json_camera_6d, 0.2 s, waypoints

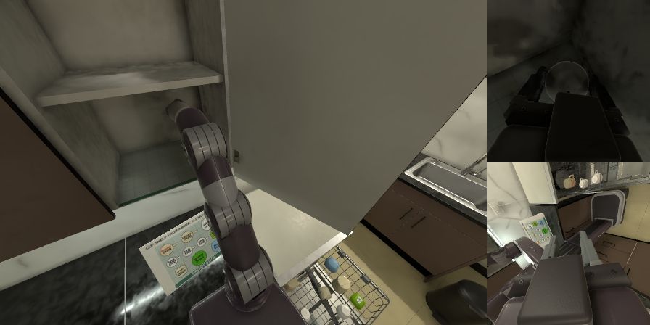R 504 634 193, -34 15 93, 35 94 -2, 42. L -207 -126 775, 8 23 97, 99 7 -10, 85. Base. Head 60 40. Camera 1879, 0 -77 -64
{"right": {"position": [0.504, 0.634, 0.193], "rotation": [0.873, -0.317, 0.370, 0.350, 0.936, -0.024], "gripper": 0.042}, "left": {"position": [-0.207, -0.126, 0.775], "rotation": [0.095, -0.971, 0.222, 0.992, 0.074, -0.101], "gripper": 0.085}, "base": [0.000, 0.000, 0.000], "head": [1.047, 0.698]}

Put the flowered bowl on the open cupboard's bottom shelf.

{"right": {"position": [0.505, 0.634, 0.194], "rotation": [0.873, -0.316, 0.371, 0.349, 0.937, -0.024], "gripper": 0.042}, "left": {"position": [-0.207, -0.129, 0.774], "rotation": [0.098, -0.970, 0.224, 0.992, 0.077, -0.098], "gripper": 0.080}, "base": [0.000, 0.000, 0.000], "head": [1.046, 0.698]}
